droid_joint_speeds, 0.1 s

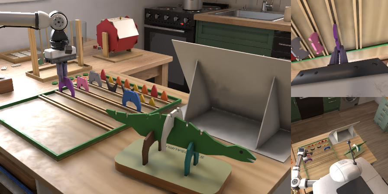R joints -68 88 95 101 93 85 62, 724 156 77, 0 1 -100, -100 9 0, 5. Torso joints 649. Base. Camera -56 -838 487, 74 56 -37, 60 -80 0

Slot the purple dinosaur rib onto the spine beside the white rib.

[0.03, 0.13, -0.13, 0.04, -0.15, 0.12, 0.00, 1.00, 0.000, 0.000, 0.000, 0.00]
